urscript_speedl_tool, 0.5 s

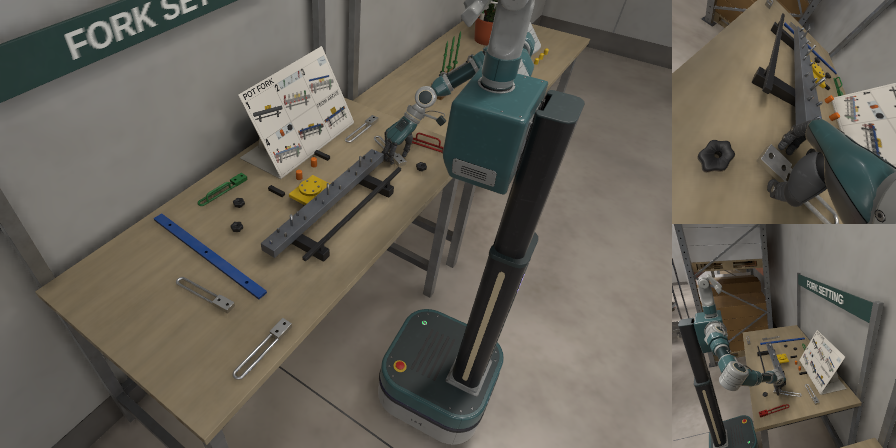R 212 1056 1407, -2 100 5, -82 1 -57, 46, tips 15 16 124, 24 77 125, 6 77 125, -10 41 64, -22 40 57. Base. Camera 1074, 0 70 71, 100 0 0

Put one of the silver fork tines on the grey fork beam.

speedl(in_tool([-0.001, 0.001, -0.042, -0.02, 0.01, -0.22]), a=5)
rq_move(132)
set_thumb([0.000, 0.000, 0.000])
set_index([0.000, 0.000, 0.000])
set_middle([0.000, 0.000, 0.000])
set_ring([0.000, 0.000, 0.005])
set_little([0.001, -0.002, 0.004])
set_base([0.000, 0.000, 0.000])
